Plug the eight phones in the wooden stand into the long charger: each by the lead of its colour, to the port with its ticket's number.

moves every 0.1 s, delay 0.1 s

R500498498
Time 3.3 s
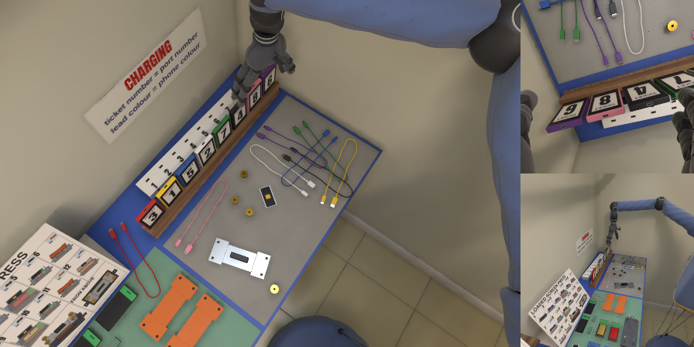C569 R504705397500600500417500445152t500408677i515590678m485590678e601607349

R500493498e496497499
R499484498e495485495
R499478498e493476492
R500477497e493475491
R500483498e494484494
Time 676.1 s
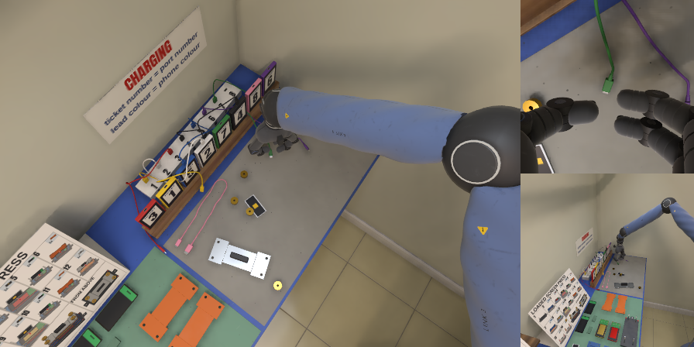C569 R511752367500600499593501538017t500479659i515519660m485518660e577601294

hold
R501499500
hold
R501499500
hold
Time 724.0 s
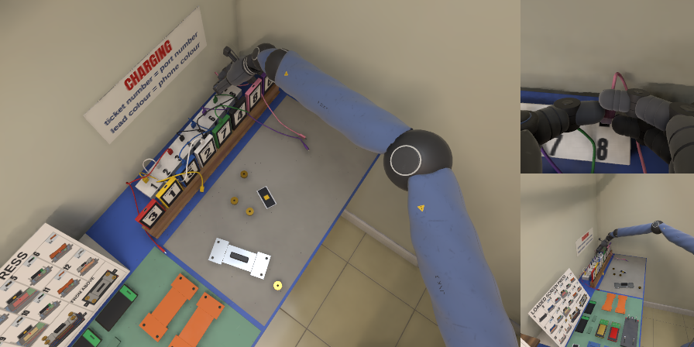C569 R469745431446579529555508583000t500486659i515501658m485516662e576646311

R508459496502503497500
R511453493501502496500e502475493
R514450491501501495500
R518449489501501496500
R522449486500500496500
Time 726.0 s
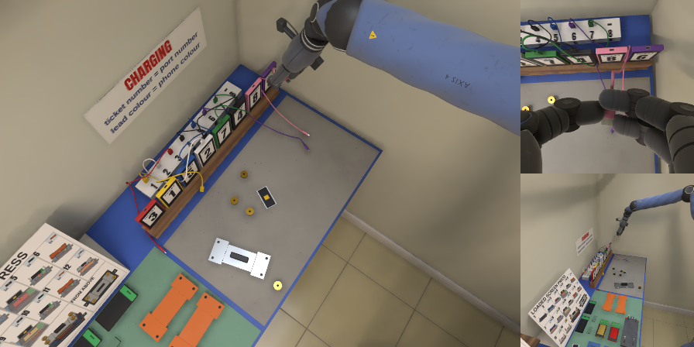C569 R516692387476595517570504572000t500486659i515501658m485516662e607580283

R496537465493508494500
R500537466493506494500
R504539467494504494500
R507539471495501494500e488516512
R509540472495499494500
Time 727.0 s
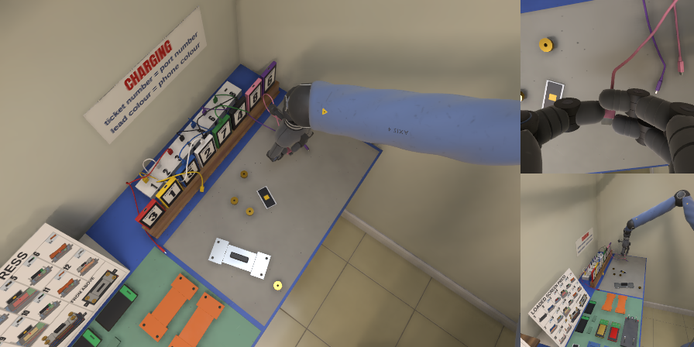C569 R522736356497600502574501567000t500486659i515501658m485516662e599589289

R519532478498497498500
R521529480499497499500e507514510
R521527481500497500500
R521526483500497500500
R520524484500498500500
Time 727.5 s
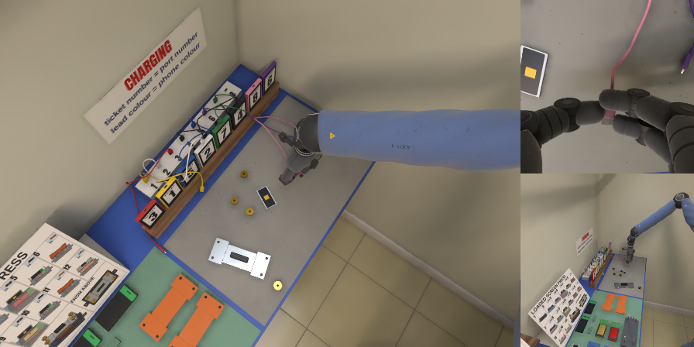C569 R533753345499600500571500571000t500486659i515501658m485516662e603593292

R514518487500498500500
R509510492
R505503496
hold
hold
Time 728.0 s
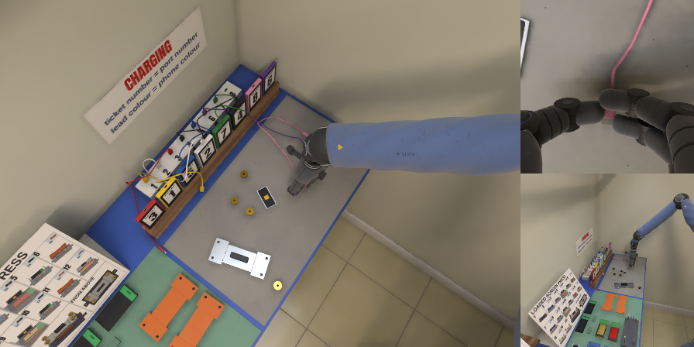C569 R537759342499600500570500572000t500486659i515501658m485516662e604594293

hold
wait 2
R500499501
hold
R500499500
hold
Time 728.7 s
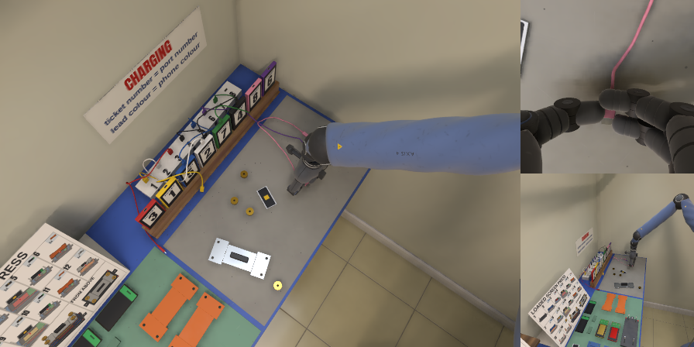C569 R536759342500600500570500572000t500486659i515501658m485516662e604595293

hold
R502502499500503500500
R504506498500507500500
R505511497500509501500
R504513497500509501500
R504510497500506500500
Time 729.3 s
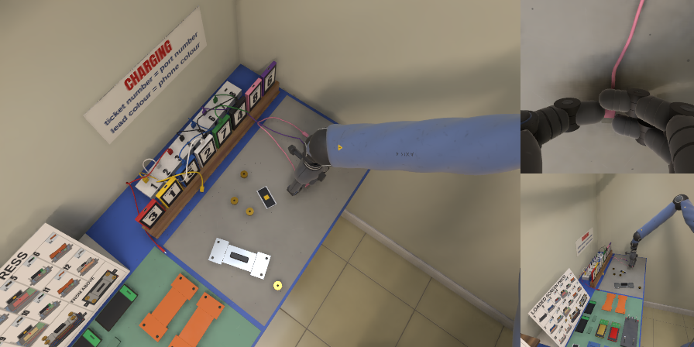C569 R538763342499600500576501564000t500486659i515501658m485516662e605598295

R503505498
R502505498
hold
hold
Rt500503499m500496499
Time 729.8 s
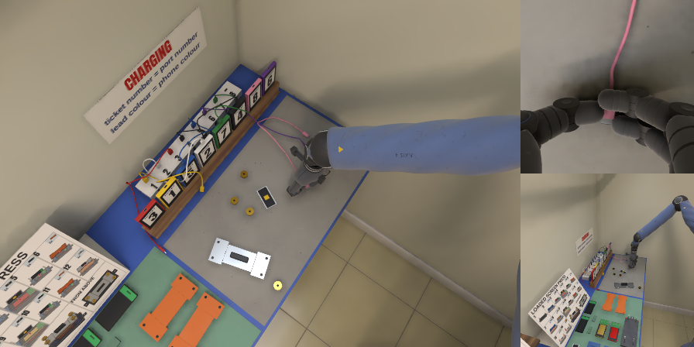C569 R538765342499600500579501562000t500485659i515500657m485516661e605599296

Rt500501500i500500501m500500501
Rt500499500i500502500m500502500
Rt500497500i500504500m500503500
Rt500496500i500505501m500505500
Rt500491501i500516504m500508500
Rt500491500i500519505m500506499
Rt500497500i500521507
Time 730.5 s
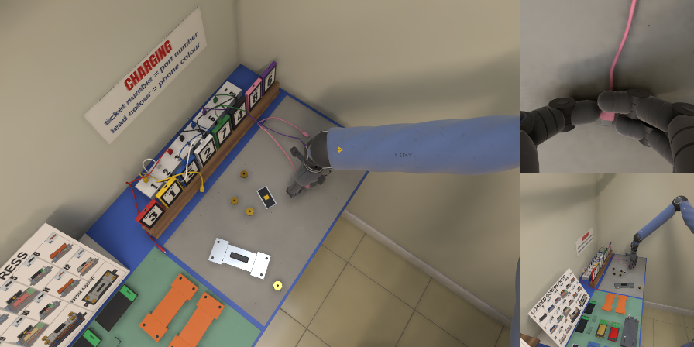C569 R538765341499600500579501562012t500478659i515504653m485522661e605599296

Ri500524508m500499500
Ri500522508m500497500
Ri500520508
Ri500516508
R501499499i500498502
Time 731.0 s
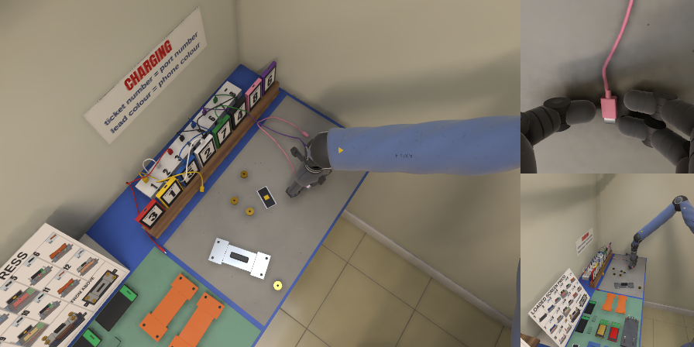C569 R538766341499600500579500562026t500477659i515529660m485521660e605599296

R501498499t500502499i500499500
R501496500t500504498i500497499m500498499
R499494501t500505498i500496498m500497499
R498492502
Ri500498499m500498499
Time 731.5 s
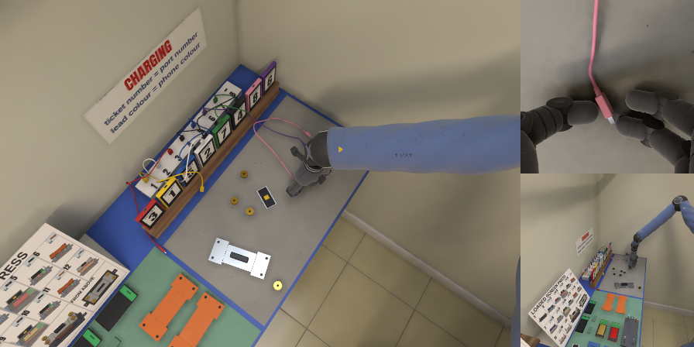C569 R538764342499600500579501562019t500481657i515526660m485519659e605598296

Rt500496502i500496501m500502501
hold
Rt500497501i500501501m500502501
Rt500499500i500498500
hold
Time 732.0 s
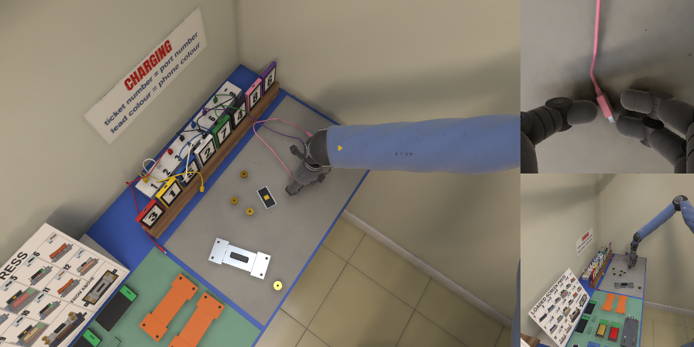C569 R538764342499600500579501562021t500478659i515523660m485520660e605598295

hold
hold
R498496499500493500500t500496500i500503500m500504500
R495493499500484500500t500493500i500507500m500507500
R492491499501473500500i500506500
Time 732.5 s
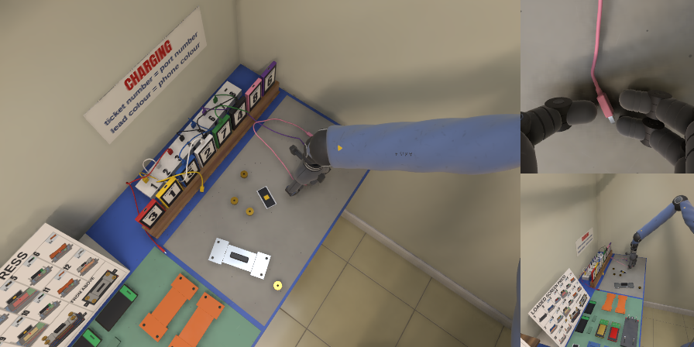C569 R537763342499600500574501567024t500476659i515523660m485522660e603597295

R489491499501466500500t500496500m500504500e481496497
R491497499500473500500
R495503499500484500500
R498506499500492501500
R499505499
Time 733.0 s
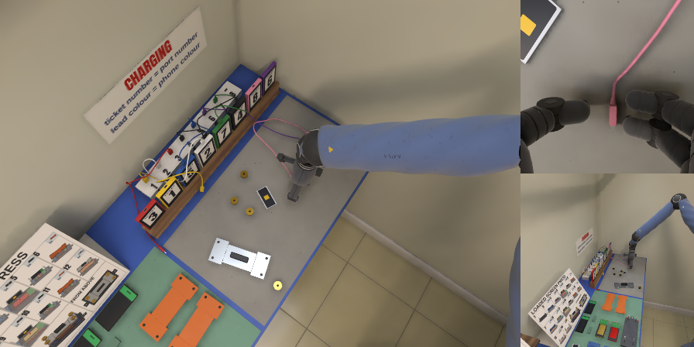C569 R533762342500600500538500592034t500471659i515527660m485527660e597595293

R500502496500500500500
R499499492
R497498491
R497499491
R498501492
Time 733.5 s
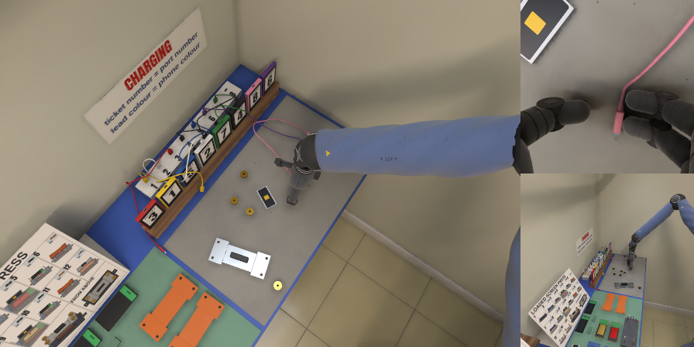C569 R531763339499600500537500593034t500471659i515528660m485528660e596595293

R498502492
R498501493
R499501494
R500500496
R500498498
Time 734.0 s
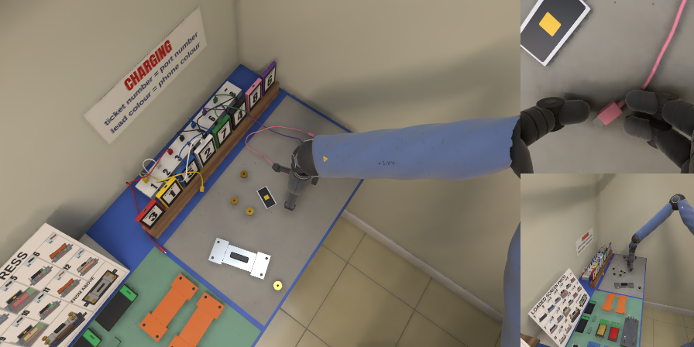C569 R530765336500600500537500593034t500471659i515528660m485528660e595596294

R501491500
R503484501
R509478503
R516476504
R519475505
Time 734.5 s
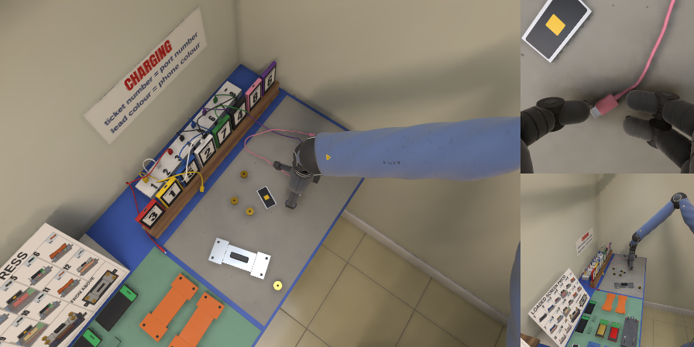C569 R532758337499600500537500593034t500471659i515528660m485528660e599590290

R518478505
R511486504
R504494501
hold
hold
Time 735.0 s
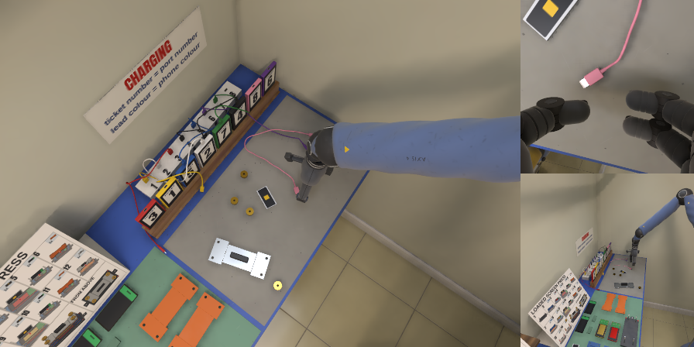C569 R538751339499600500537500593034t500471659i515528660m485528660e602585287

R499501499500507500500t500507500i500495500m500495500
R497504499500515500500
R493509499500526500500t500506500i500495500m500495500e505522516
R490512499500536500500t500498500i500499500m500499500
R487514498500541500500t500499499i500499499m500499499
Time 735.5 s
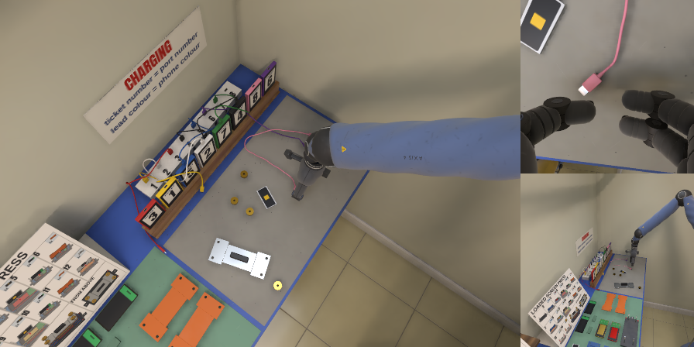C569 R536754339499600500562501578023t500478659i515523660m485523660e604592292

R487513498500540500500t500501500i500498500m500498500
R491510499500531500500t500500499i500499500m500499500
R495505499500520500500t500502499i500497499m500497499
R498501499500510500500t500501500i500500501m500499500
Rt500502500i500499500m500498500
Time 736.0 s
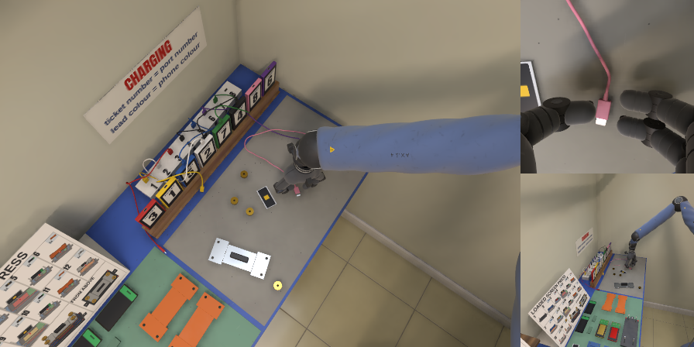C569 R530760339499600500595501532021t500477658i515521659m485521659e606600297

Rt500501501i500500501m500500501
Rt500501500i500499500m500499500
Rt500500501m500501500
R500501499498499496500
R500504498495499491500
R499509498494498489500
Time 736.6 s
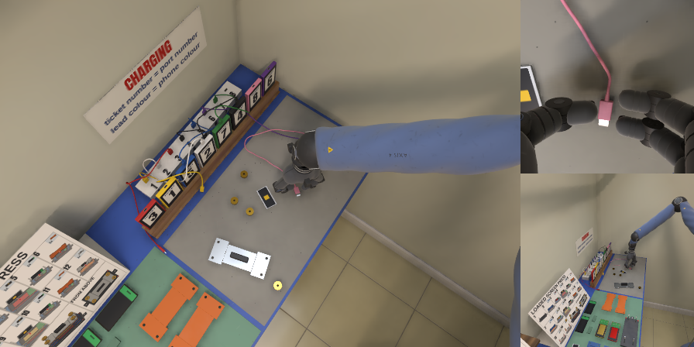C569 R530761339503600497595498533020t500478659i515520660m485521660e600602298

R499511499494498489500
R500508499496499493500
R501504499m500499500
hold
R502500499
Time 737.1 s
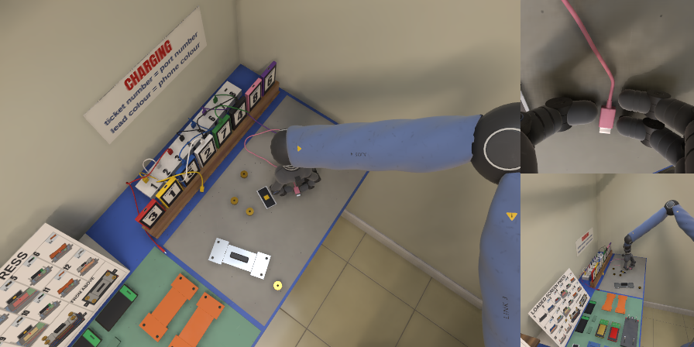C569 R530765338515598490593489535019t500479658i515520660m485521660e591607300

hold
hold
Rt500503501i500496500m500496500
Rt500504501i500495500m500495500
Ri500495500m500495500
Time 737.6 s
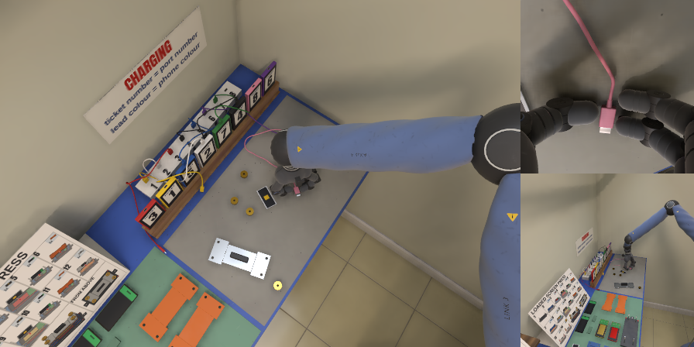C569 R530765338515598490593489535015t500481658i515518660m485518660e590607300

Rt500503500i500495500m500495500
Rt500498500i500495500m500501500
Ri500495500m500501500
Ri500495500
Ri500495501
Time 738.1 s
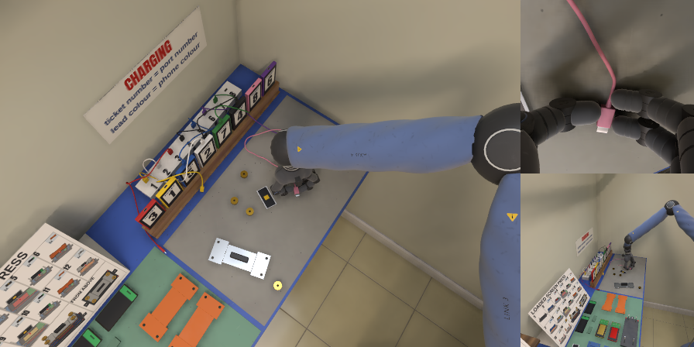C569 R530765338516598490593489535010t500481658i515512660m485516660e590607300

Ri500495501
Ri500495501
Ri500495500
Rt500502500i500499499m500499499
Rt500504499i500499499m500497499
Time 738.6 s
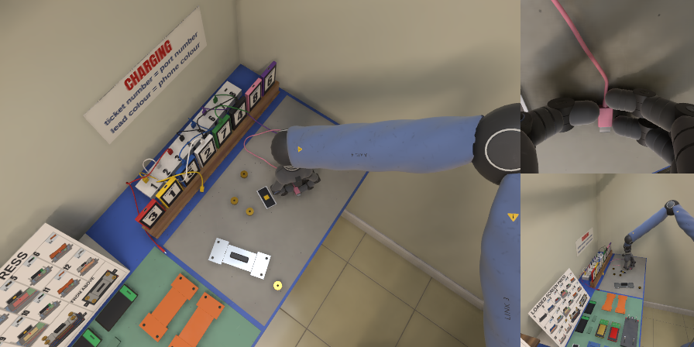C569 R530765338516598491593488534009t500480658i515507660m485516660e590607300

Rt500506498i500497498m500496498
hold
R501497499
R501494499m500497499
R501491499e499503502
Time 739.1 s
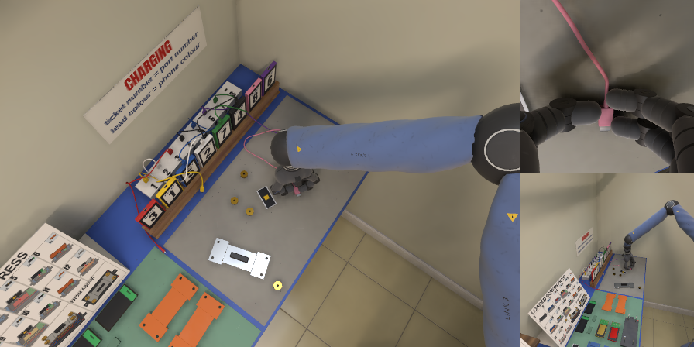C569 R530765338516598490593488535006t500483658i515508660m485515659e590606299

R501488499t500503499e500502501
R501485499
R502483499i500496498
R501481499
R501481499
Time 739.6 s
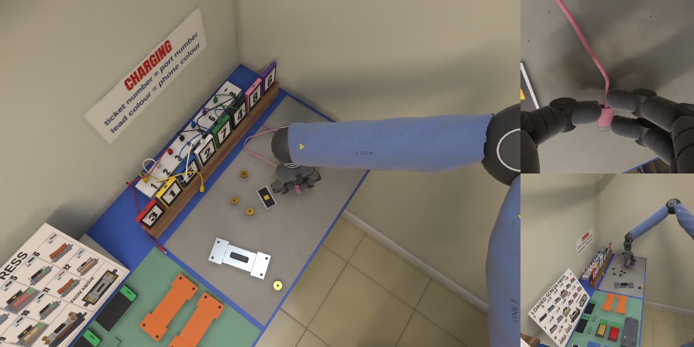C569 R530758338516598491593489535006t500482658i515508661m485514659e593602297

R501487499
R501495499
R501499500499500499500
hold
R501498499500500500500
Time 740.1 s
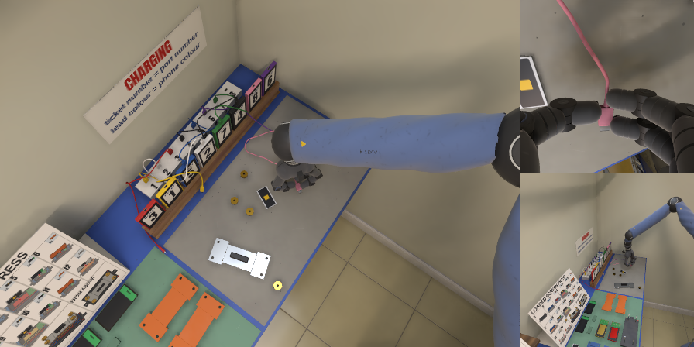C569 R530754338516598490593488535006t500482659i515508661m485514659e592601296

R501498498
hold
hold
hold
R500494501501499501500
R499488504501499502500
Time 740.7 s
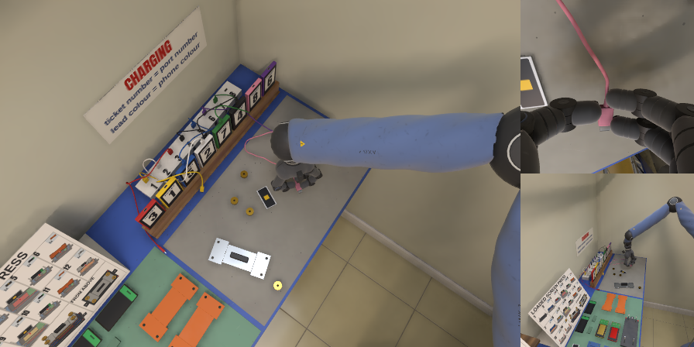C569 R530754338516598490593488535006t500482659i515508661m485514659e593600296

R498478507502498504500
R497471510503497506500
R496463512503496507500
R494459515504495508500
R494456517505494509500e520486491
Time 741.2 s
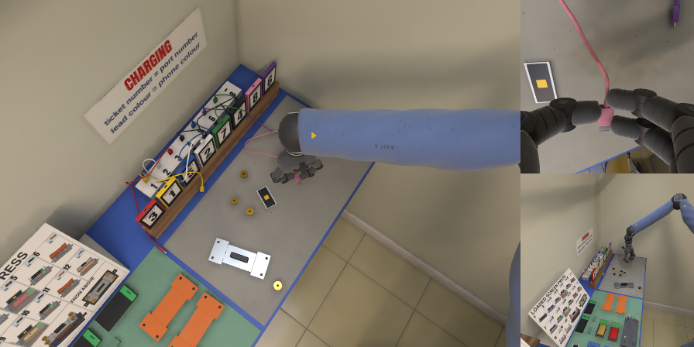C569 R528741344507600495592495540006t500482659i515508661m485514659e601591291

R494454519505494509500e520487491
R495452522505494508500e515487490
R495451524505493507500e511487490
R494451525505492507500e508488491
R493450526506492507500e507490491
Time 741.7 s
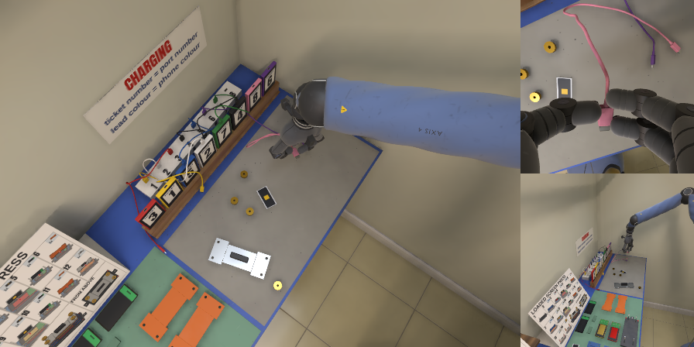C569 R524716356493600505586504551006t500482659i515508661m485514659e610581283

R493451526506492507500e505492492
R493452527506492506500e504494494
R493457528507492506500
R491461530507492506500
R490466531507493506500t500504498
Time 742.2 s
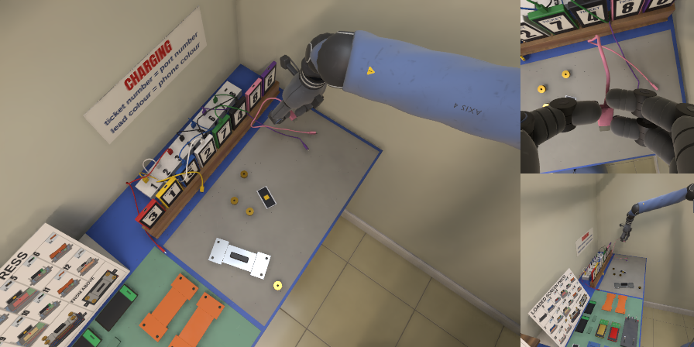C569 R519692372481597514577506564006t500482659i515508661m485514659e613576278

R488470532507493506500m500497499
R487473532507494505500t500505498i500495498
R487474532507494505500
R488476528506494505500i500495497m500496499
R491479523506495505500
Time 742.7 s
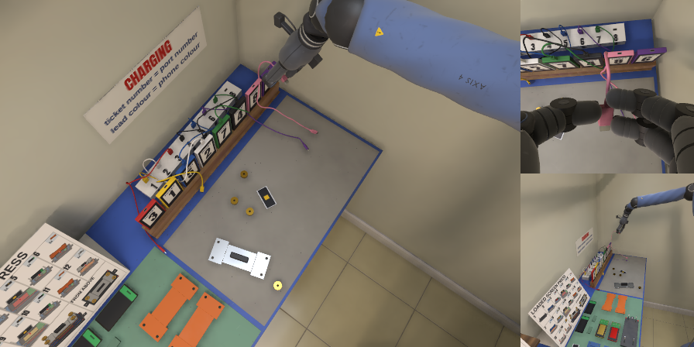C569 R512677390470593521567505574006t500483659i515508661m485515660e609577280

R494485516505497504500
R497489510503498502500
R499494504i500495497
R500497501501500501500t500504498
hold
